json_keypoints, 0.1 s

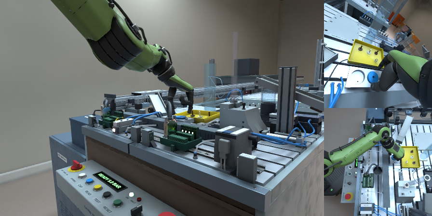R 501 -512 842, 0 0 -100, 34 -94 0, 31, tips 15 15 124, 15 79 125, 6 43 74, -10 40 66. Camera -303 -473 980, 99 4 -15, 4 -100 -3
{"arm": {"points": [501.0, -512.1, 962.2, 492.4, -488.2, 842.3, 509.8, -535.9, 842.2], "thumb": [15.3, 15.2, 124.3], "index": [15.2, 78.6, 125.5], "middle": [5.7, 43.4, 74.4], "ring": [-9.9, 40.1, 66.0]}}

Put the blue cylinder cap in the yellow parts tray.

{"arm": {"points": [501.6, -511.8, 960.4, 492.6, -487.9, 840.5, 510.2, -535.5, 840.4], "thumb": [15.5, 15.1, 124.3], "index": [15.2, 78.8, 125.5], "middle": [5.7, 43.3, 74.4], "ring": [-9.9, 40.5, 65.8]}}
